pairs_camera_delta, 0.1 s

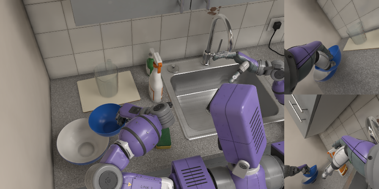R 330 -105 1192, -89 45 -7, -45 -86 24, 96, tips 15 -12 123, 21 106 124, 4 106 125, -13 107 122. L -66 103 1172, -30 52 80, 82 57 -6, 0, tips 18 -42 123, 21 -55 125, 4 -50 123, -12 -48 121. Camera 1131, 0 -65 -76

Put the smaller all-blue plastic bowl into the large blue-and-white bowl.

R: position x=-1 y=+0 z=+0 | L: position x=-45 y=+17 z=-17 rotation rx=-1.0 ry=+3.2 rz=+3.3 grip=+1 thumb thumb_x=-3 thumb_y=-34 thumb_z=-19 index index_x=-2 index_y=+25 index_z=-13 middle middle_x=+1 middle_y=+7 middle_z=-4 ring ring_x=+1 ring_y=+5 ring_z=-3
